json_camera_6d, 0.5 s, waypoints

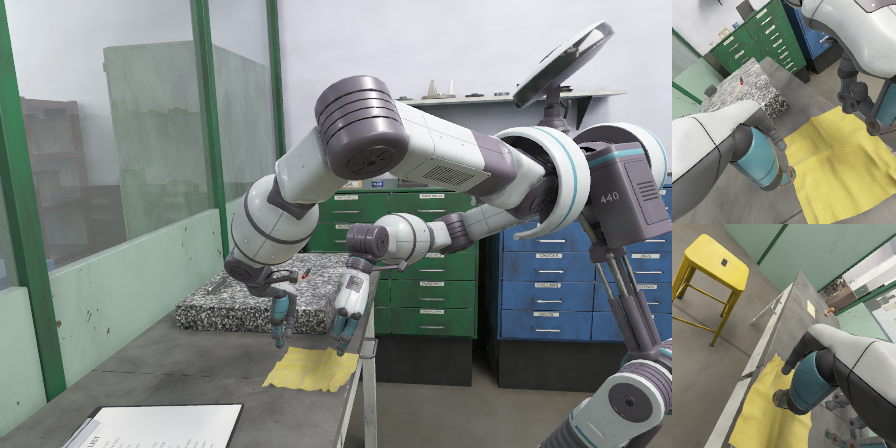R 19 278 1112, -22 94 26, -26 20 -94, 17, tips 21 32 153, 23 84 154, 9 55 93. L -126 269 1150, 4 98 18, -25 18 -95, 17, tips 22 -32 153, 23 -84 155, 9 -54 93. Camera 1401, -4 -98 -19
{"right": {"position": [0.019, 0.278, 1.112], "rotation": [0.940, 0.277, -0.200, -0.261, 0.204, -0.944], "gripper": 0.017, "thumb": [0.021, 0.032, 0.153], "index": [0.023, 0.084, 0.154], "middle": [0.009, 0.055, 0.093]}, "left": {"position": [-0.126, 0.269, 1.150], "rotation": [0.967, 0.008, -0.256, -0.253, 0.184, -0.950], "gripper": 0.017, "thumb": [0.022, -0.032, 0.153], "index": [0.023, -0.084, 0.155], "middle": [0.009, -0.054, 0.093]}}

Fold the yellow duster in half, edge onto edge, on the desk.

{"right": {"position": [0.019, 0.288, 1.114], "rotation": [0.944, 0.241, -0.226, -0.277, 0.206, -0.938], "gripper": 0.017, "thumb": [0.021, 0.032, 0.153], "index": [0.022, 0.084, 0.154], "middle": [0.009, 0.055, 0.093]}, "left": {"position": [-0.127, 0.282, 1.155], "rotation": [0.967, 0.012, -0.256, -0.253, 0.186, -0.949], "gripper": 0.018, "thumb": [0.022, -0.032, 0.153], "index": [0.023, -0.084, 0.155], "middle": [0.009, -0.055, 0.093]}}
